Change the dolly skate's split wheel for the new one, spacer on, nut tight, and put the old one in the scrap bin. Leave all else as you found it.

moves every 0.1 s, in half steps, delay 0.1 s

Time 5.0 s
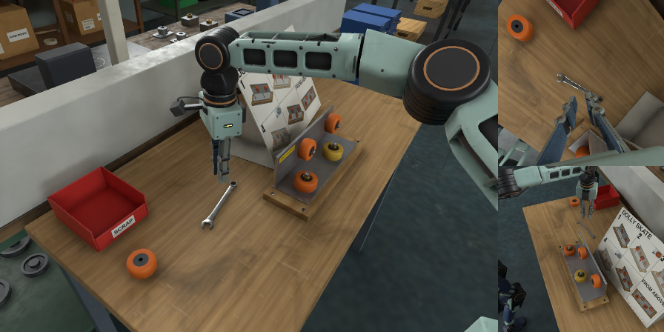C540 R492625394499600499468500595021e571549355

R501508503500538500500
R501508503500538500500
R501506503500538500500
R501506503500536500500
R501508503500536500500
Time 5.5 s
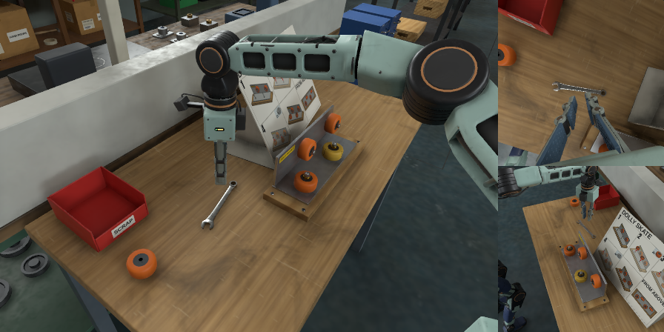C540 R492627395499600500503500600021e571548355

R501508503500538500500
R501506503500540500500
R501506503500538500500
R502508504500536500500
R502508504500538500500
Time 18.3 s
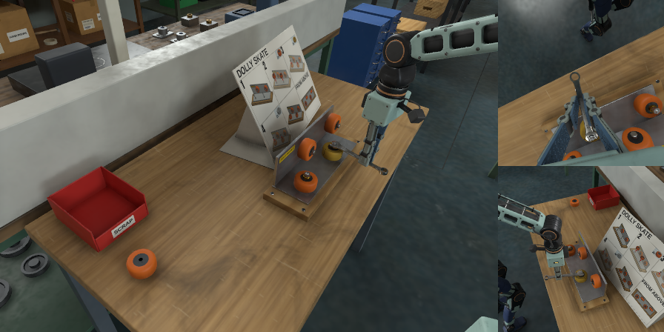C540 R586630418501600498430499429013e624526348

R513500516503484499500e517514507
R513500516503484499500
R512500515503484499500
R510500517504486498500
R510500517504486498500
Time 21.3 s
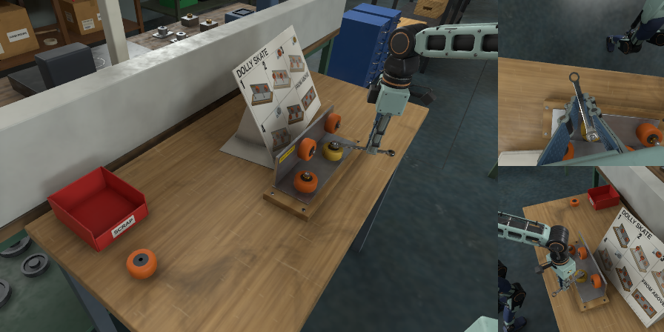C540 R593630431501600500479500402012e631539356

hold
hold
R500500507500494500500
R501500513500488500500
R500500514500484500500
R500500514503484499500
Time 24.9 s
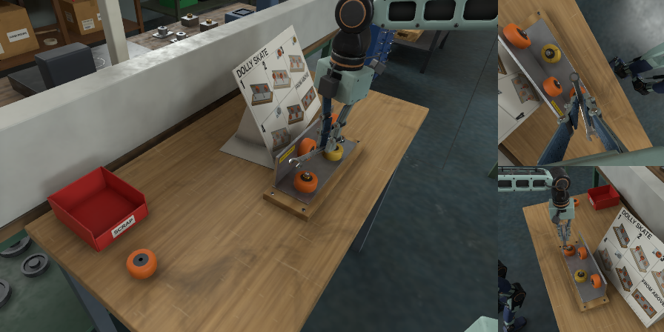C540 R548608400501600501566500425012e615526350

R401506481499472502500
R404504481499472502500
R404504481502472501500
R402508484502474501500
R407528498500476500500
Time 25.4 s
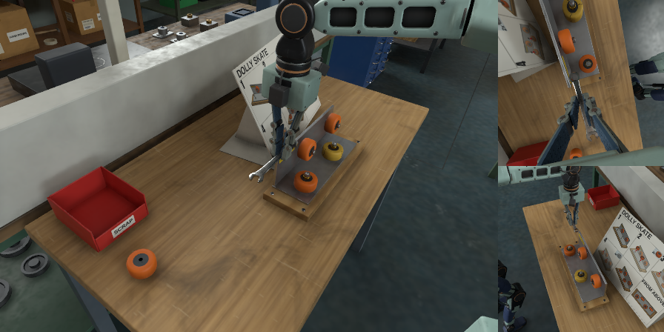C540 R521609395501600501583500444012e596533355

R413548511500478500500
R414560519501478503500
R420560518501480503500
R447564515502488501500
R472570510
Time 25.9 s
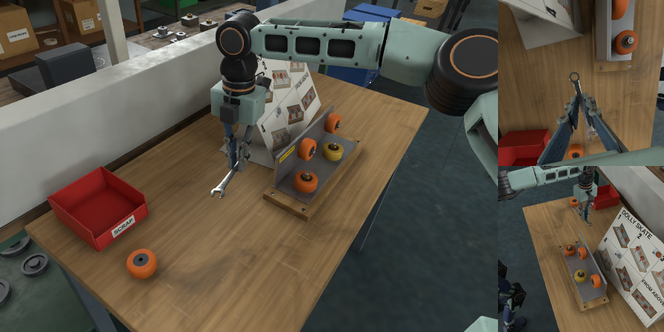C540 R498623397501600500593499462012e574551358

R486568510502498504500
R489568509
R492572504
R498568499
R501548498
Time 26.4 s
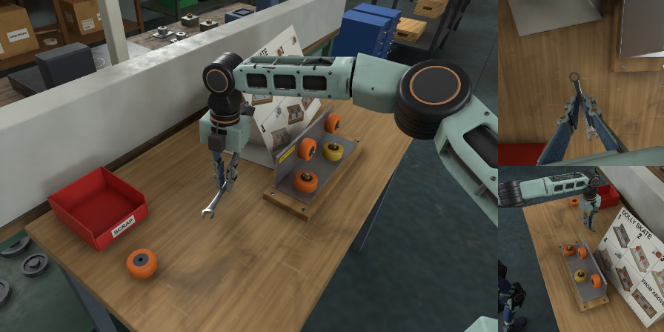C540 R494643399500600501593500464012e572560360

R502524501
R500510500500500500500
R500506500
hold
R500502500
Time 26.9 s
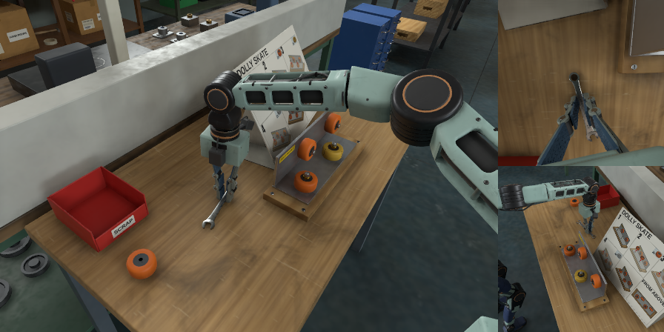C540 R495648399500600501593500463012e572562361

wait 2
R500502500500500500514
R500502500500500500511
hold
R500502500
hold
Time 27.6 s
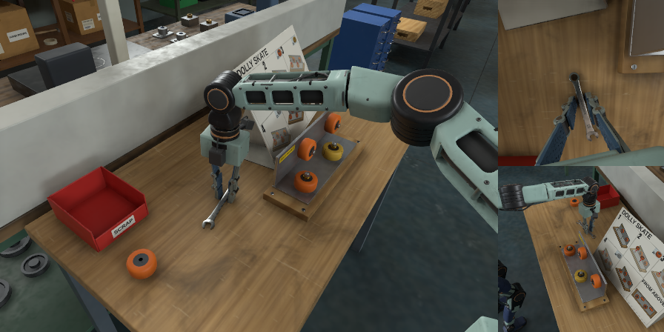C540 R495648399500600501593500463023e572561361

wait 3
R500462500500504500500
R503424499500512500500
R514406500500524500500
R527412499500532500500
R533412501500536500500
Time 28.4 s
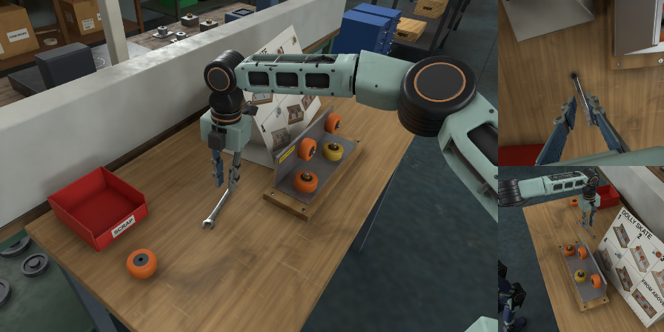C540 R497633399500600502588501452023e575552359

R538414501498538499500
R544436506498536499500
R553460514498536499500
R560472519500538500500
R559476520500538500500
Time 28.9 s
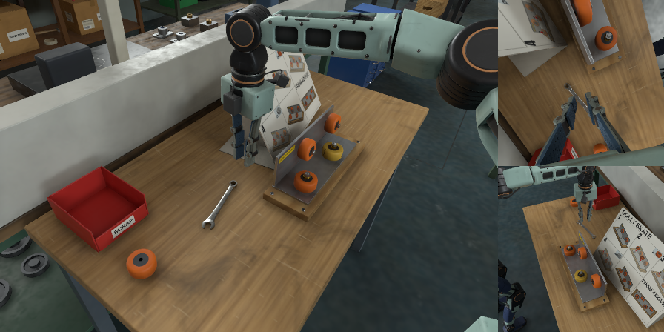C540 R509615401501600501566501425023e586540357

R560474522498536499500
R560474522498536499500
R561484527500536500500
R562494533500534500500
R565500537498534499500
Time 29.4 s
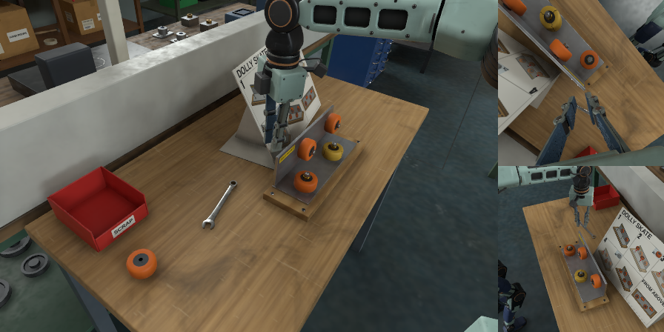C540 R526610408500600501536501407023e597535356

R564500541498534499500
R564498541500534500500
R562500540501534498500
R564500541501534498500
R563502543500534500500
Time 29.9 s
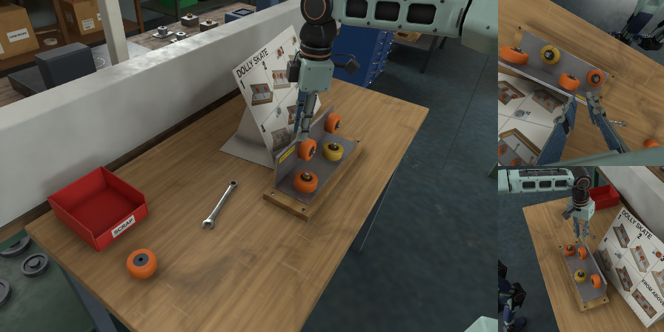C540 R543610418501600500505500400023e605534356

R561508539500534500500
R556514535500534500500
R551516532500534500500
R551516532501534498500
R552518533501534498500
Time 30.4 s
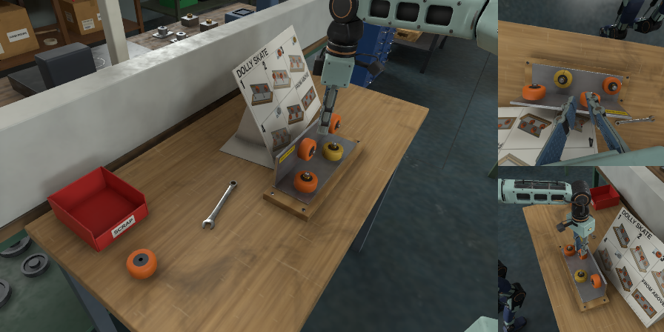C540 R558612428501600500473500404023e610537358

R550522534500534500500
R541544528500536500500
R529564517500534500500
R514546507501520498500
hold
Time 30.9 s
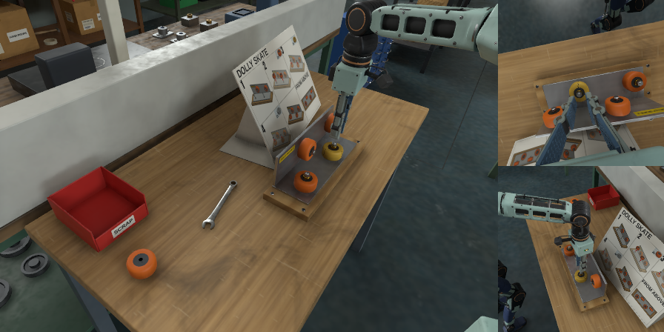C540 R569624435501600499445500417023e613542361

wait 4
R500500500
hold
hold
hold
R499516502500514500500
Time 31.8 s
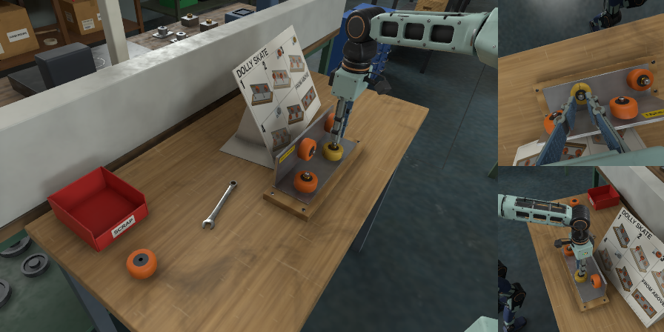C540 R569624435502600500444501417023e613542361

R498530503500526500500
R497530501499520502500
R498522499
R500514500
hold
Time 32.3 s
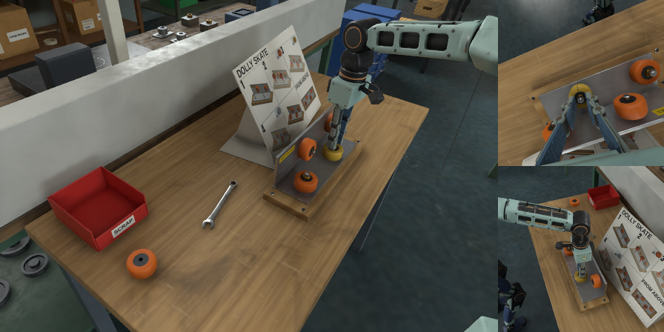C540 R568630435501600499434500425023e613544362

R500500500
hold
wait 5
R500498500500500500485
hold
hold
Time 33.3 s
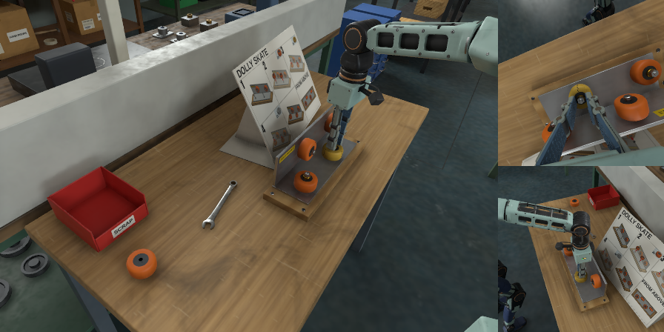C540 R568630436501600499434500425018e613544362

hold
hold
R500500500501456498495
R500500500501410498500
R500500500500394500500
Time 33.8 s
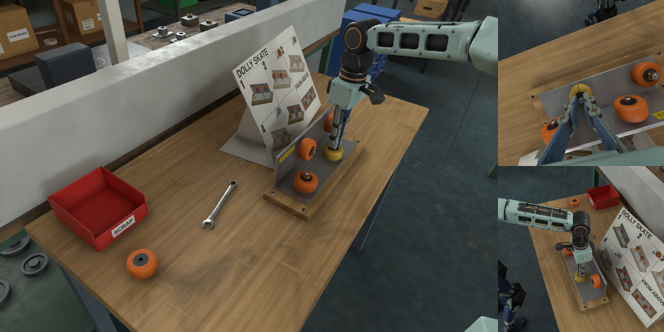C540 R568630436502600500452501412012e614545362

R499500502499392502500
R499500502499394502500
R499500502500394500500
R500500500500392500500
R499500502500392500500
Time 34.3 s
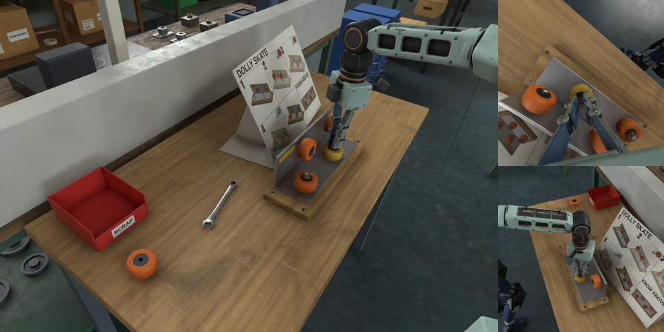C540 R568630436501600501549500413012e617549364

R499500502499394502500
R499500502499394502500
R499500502500394500500
R499500502500394500500
R499500502500392500500
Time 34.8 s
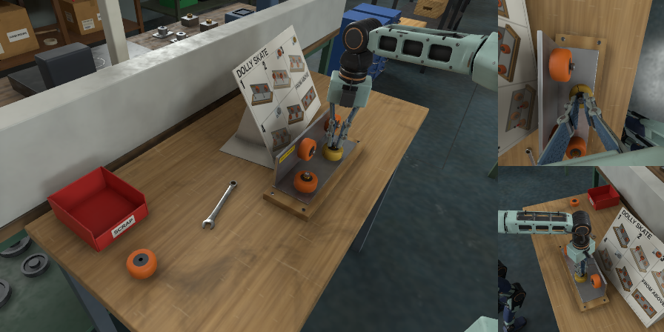C540 R568630437500600501600500494012e619553365

R499500502500392500500
R499500502500394500500
R499502502500394500500
R499502502500392500500
R499500502499392502500
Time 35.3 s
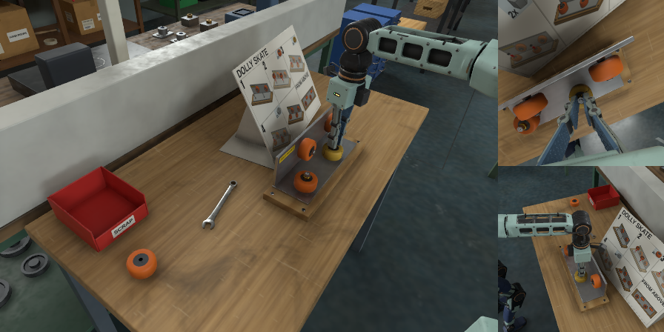C540 R568630436499600500558500581012e621557367

R499500502499392502500
R499500502502392501500
R499500502502394501500
R499502502500394500500
R499502502500394500500
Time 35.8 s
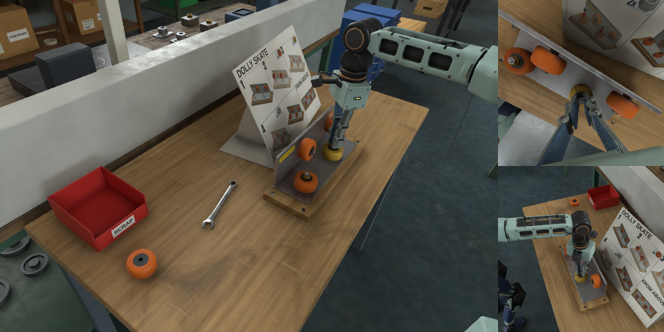C540 R567630436499600499462501592012e622560367

R499502502500394500500e498494499
R499502502500392500500
R499502502502400501500
R499502502502436501500
hold
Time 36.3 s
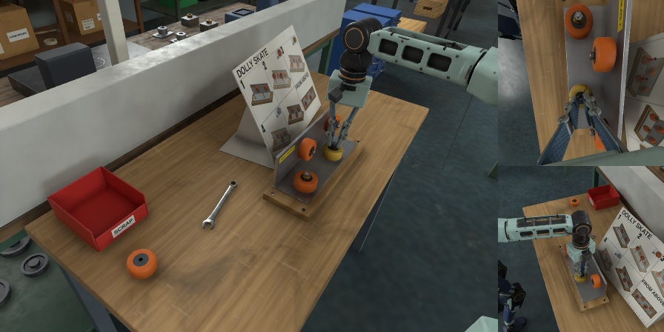C540 R568630436500600499403500524012e623560367

hold
hold
R499502502500500500514
R499500502500500500509
R499500502
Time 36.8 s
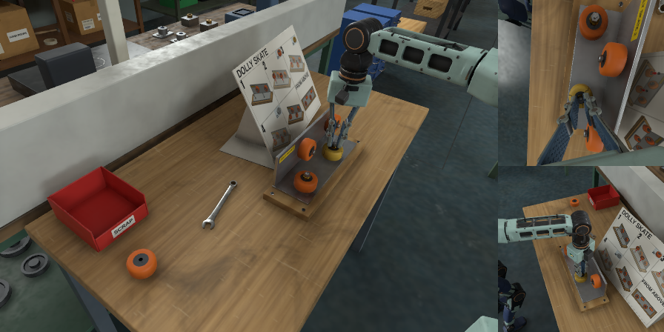C540 R568630436500600499402500519022e623561367

hold
hold
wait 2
R500500500500546500500
R500500500500590500500
R500500500500608500500
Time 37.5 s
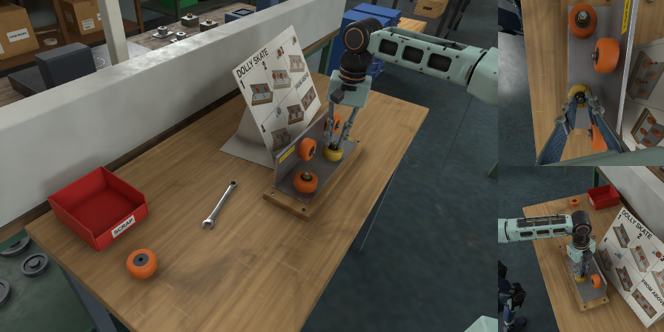C540 R567630436500600499413500550022e622560367

R500500500500608500500
R500500500500606500500
R500500500500606500500
R500500500500608500500
R500500500500608500500
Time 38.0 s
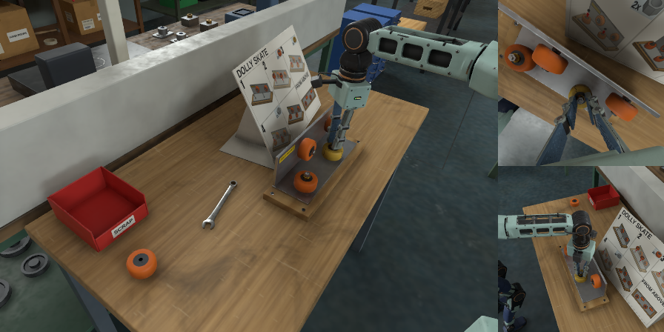C540 R567630436499600500496500600022e621556366

R500500500500608500500
R500498500500608500500
R500498500500606500500
R500500500500606500500
R500500500500608500500
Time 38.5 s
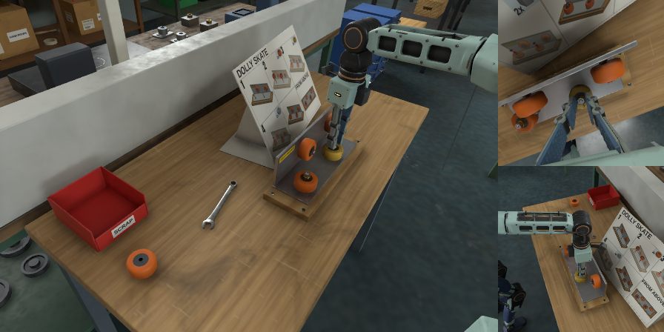C540 R568630437499600501582500557022e619553365

R501500498500608500500
R499500497502608501500e491480492
R500500500502608501500
R500498500500606500500
R500500500500606500500
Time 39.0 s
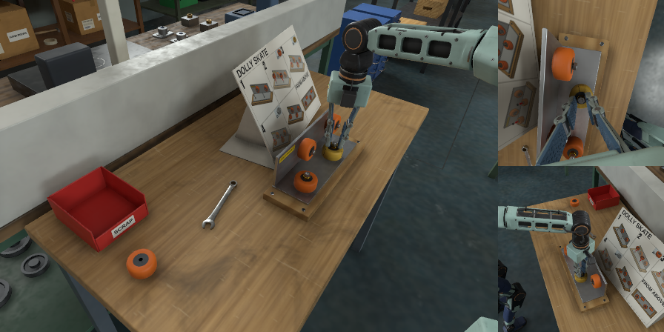C540 R568630437501600501592500461022e616548364

R500500500500606500500
R502500501500606500500e496494499
R501498503500608500500
R500500500500608500500e504500501
R498500499502608501500
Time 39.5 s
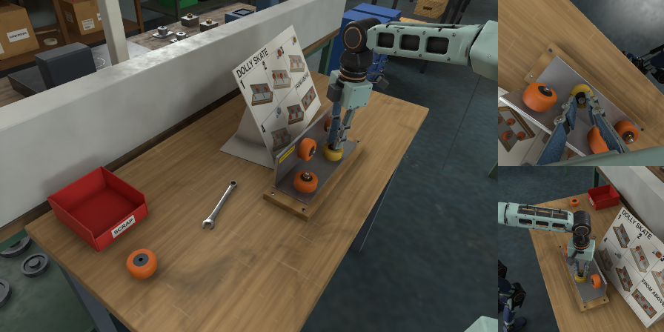C540 R568629436502600500516500401022e615547363

R500502500500608500500
R500500500500608500500
R498500499500598500500
R500500500500560500500
R500498500500524500500
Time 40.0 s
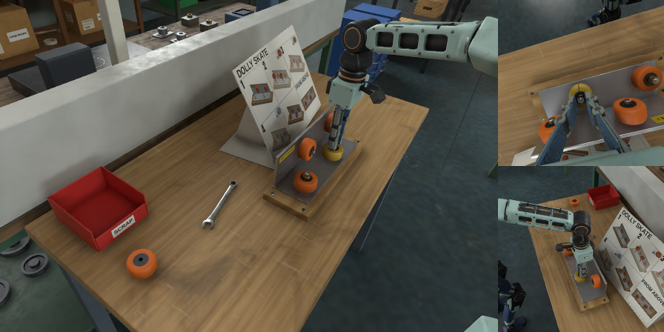C540 R568630436501600499435500424022e612544362

R500500500
hold
R500500500500498500486
hold
hold
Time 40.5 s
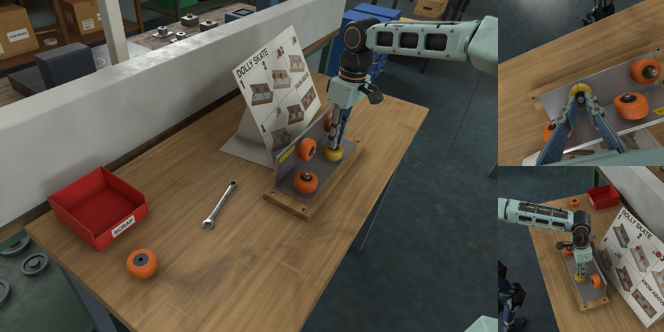C540 R568630436501600499434500425013e612544362

hold
hold
R500500500500500500495
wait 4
R500500500500452500500
R500500500500404500500
R502500501500386500500
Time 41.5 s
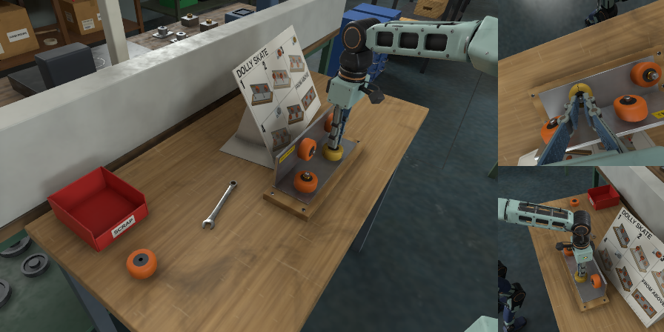C540 R568630436502600500454500411012e614545363

R502500501500384500500
R502500501500384500500
R502500501499386502500
R502500501499386502500
R501500503500384500500
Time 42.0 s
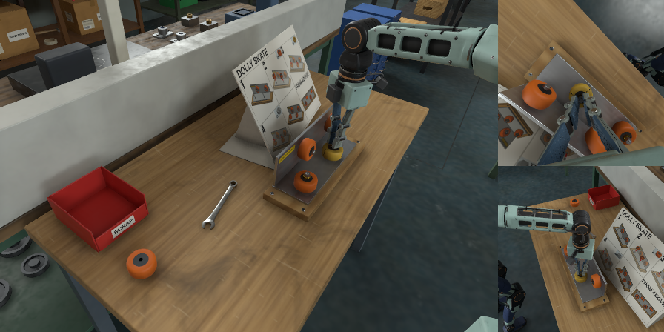C540 R568630436501600501557500418012e618550364

R501500503500382500500
R501500503500386500500
R502500504502384501500
R501500506502384501500
R501500506500382500500
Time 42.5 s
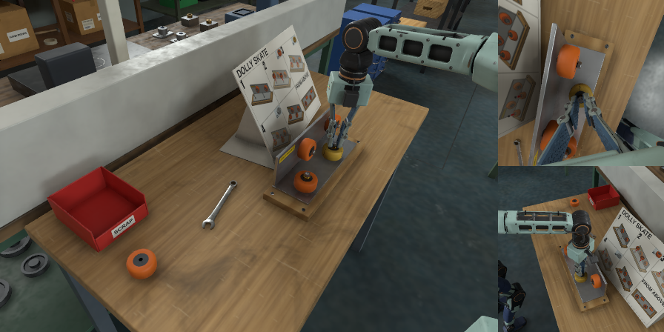C540 R568630436500600501599500513012e620554366

R499500504500384500500
R499500504502384501500
R499500504502384501500
R498500503502384501500
R498500503500386500500
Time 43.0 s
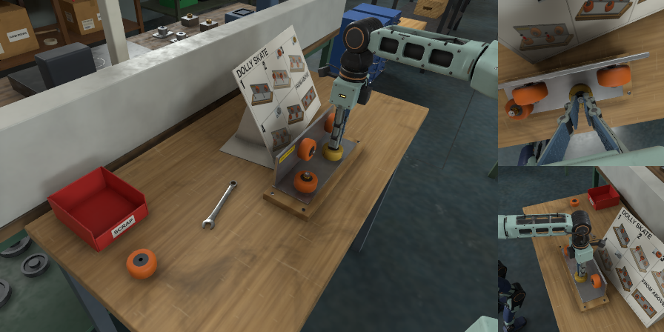C540 R568630436499600500535500594012e622558367

R498500503500382500500
R498500503500382500500
R497500501501384503500
R497500501501382503500e501496498
R497500501500382500500
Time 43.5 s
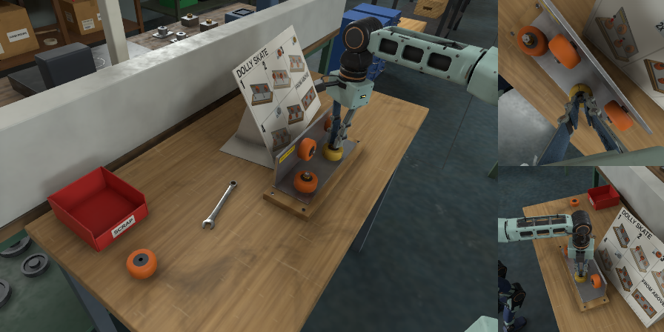C540 R568629436499600499432500574012e622560367

R497500501501392498500
R497500501500432500500
hold
hold
hold
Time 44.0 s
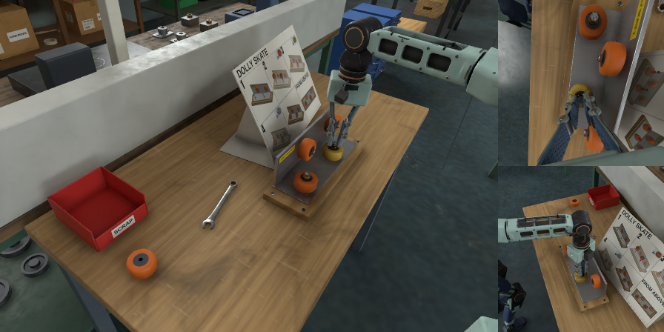C540 R568629436501600499402501520012e622560367

R500500500500500500514
R500500500500500500509
hold
R500500500
hold
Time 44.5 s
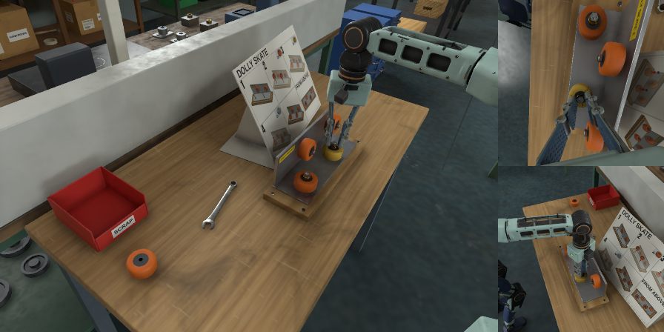C540 R568629436501600499402501520021e622560367

hold
R500500500500544500500
R500500500502590501500
R500500500502606501500
R501502498500606500500
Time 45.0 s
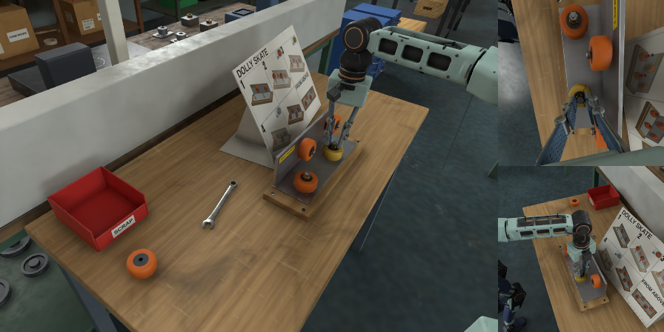C540 R567629436500600499419500559022e622559367

R500502500500608500500
R500500500500608500500
R500498500499608502500
R500498500499606502500
R502498501500608500500
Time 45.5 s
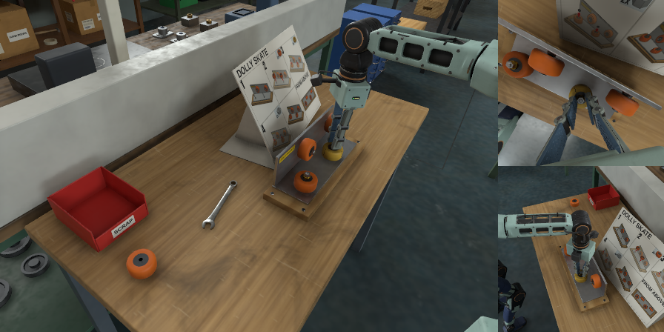C540 R567630436498600500507500600022e621555366

R500498500500606500500
R500500500500606500500
R500500500500608500500
R500500500500608500500
R501500498500608500500
